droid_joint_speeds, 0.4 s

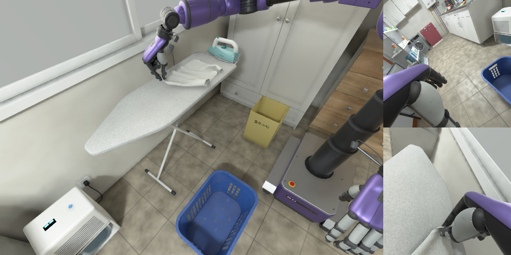R joints -9 72 17 67 65 -64 16, 527 -1111 939, -16 13 -98, 74 -64 -21, 0, tips 26 72 219, 28 95 221, 11 79 110, -17 75 98, -39 73 89. L joints 20 5 -49 100 -10 -85 49, 662 -5 791, 0 0 -100, -100 0 0, 168, tips 26 18 216, 37 -182 218, 7 -183 219, -22 -184 213, -49 -181 180. Torso joints 603. Camera 1195 -331 1591, -51 -42 -75, -62 78 -1

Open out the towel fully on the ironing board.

[0.61, -0.02, -0.57, -0.17, -0.19, 0.04, 0.23, 1.00, 0.000, 0.000, 0.000, 0.000, 0.000, 0.000, 0.000, 0.000, 0.000, 0.000, 0.000, 0.000, 0.000, 0.000, 0.000, 0.00, 0.00, 0.00, 0.00, 0.00, 0.00, 0.00, 0.00, 0.000, 0.000, 0.000, 0.000, 0.000, 0.000, 0.000, 0.000, 0.000, 0.000, 0.000, 0.000, 0.000, 0.000, 0.000, 0.000]
